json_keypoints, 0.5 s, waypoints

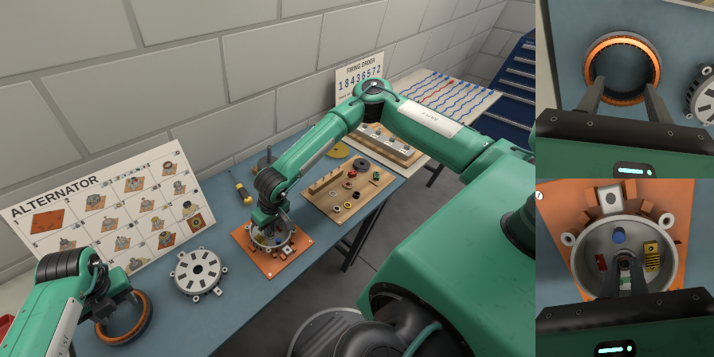R 459 107 31, 1 0 -100, -9 100 0, 14. L 471 540 63, 0 0 -100, 7 -100 0, 56. Base. Camera 112 369 700, 57 -41 -71, -58 -82 1
{"right": {"points": [458.5, 107.0, 150.8, 460.8, 90.0, 30.9, 457.8, 123.9, 30.8]}, "left": {"points": [471.1, 539.2, 182.7, 473.6, 501.7, 62.6, 468.2, 577.4, 62.8]}, "base": [0.0, 0.0, 0.000]}

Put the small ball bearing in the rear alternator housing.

{"right": {"points": [459.8, 100.3, 170.4, 461.2, 80.8, 50.5, 457.8, 118.7, 50.3]}, "left": {"points": [474.5, 540.1, 180.9, 476.6, 502.7, 60.7, 470.9, 578.5, 61.0]}, "base": [0.0, 0.0, 0.001]}
